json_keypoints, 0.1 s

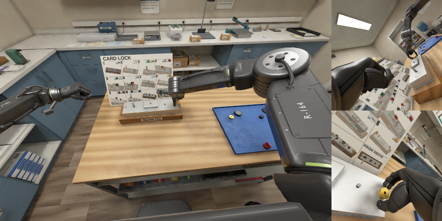R 604 -101 92, -1 -1 -100, 95 -32 0, 36, tips 13 15 104, 20 64 105, 5 64 105, -9 34 55, -18 32 49. L 598 321 170, 29 -62 -73, -24 69 -68, 0, tips 29 -54 85, 17 -35 54, 4 -34 54, -8 -32 49, -19 -32 46. Base. Head -5 48. Camera 134 -4 552, 66 -6 -75, -9 -100 0
{"right": {"points": [604.7, -100.4, 212.2, 577.5, -92.1, 92.3, 630.5, -110.2, 92.1], "thumb": [12.7, 15.4, 104.0], "index": [20.2, 64.0, 105.2], "middle": [4.9, 63.9, 104.8], "ring": [-8.7, 33.9, 55.5], "little": [-18.0, 32.2, 49.3]}, "left": {"points": [562.6, 395.4, 257.8, 595.1, 328.0, 163.5, 600.0, 314.2, 177.2], "thumb": [29.4, -54.5, 85.5], "index": [16.9, -34.7, 53.6], "middle": [4.4, -34.0, 53.7], "ring": [-8.2, -31.8, 49.2], "little": [-18.7, -31.7, 46.0]}, "base": [0.0, 0.0, 0.000], "head": [-0.086, 0.838]}

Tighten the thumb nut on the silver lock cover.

{"right": {"points": [604.5, -100.9, 212.6, 575.6, -106.8, 93.0, 630.3, -95.5, 92.2], "thumb": [12.7, 15.5, 104.0], "index": [20.3, 64.5, 105.5], "middle": [4.9, 64.0, 104.7], "ring": [-8.7, 33.5, 55.0], "little": [-17.9, 33.3, 50.2]}, "left": {"points": [562.5, 394.9, 258.1, 595.0, 327.6, 163.7, 599.9, 313.8, 177.3], "thumb": [29.0, -55.2, 85.4], "index": [16.9, -34.7, 53.4], "middle": [4.4, -34.0, 53.6], "ring": [-8.4, -32.0, 49.7], "little": [-18.3, -31.2, 45.9]}, "base": [0.0, 0.1, 0.000]}
